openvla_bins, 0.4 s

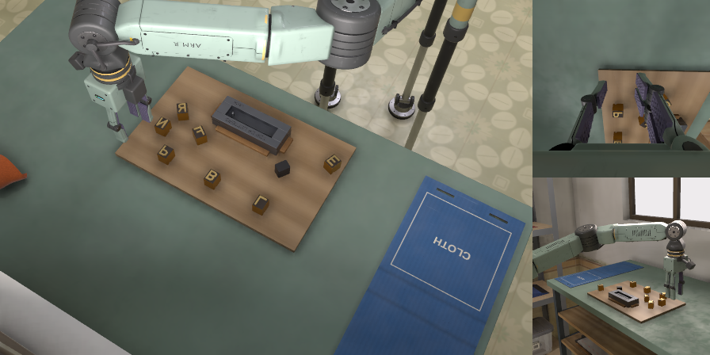R -243 -100 1034, -1 49 87, 49 -76 43, 46. Camera 926, 1 -48 -88

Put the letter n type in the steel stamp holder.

134 126 129 128 126 124 91
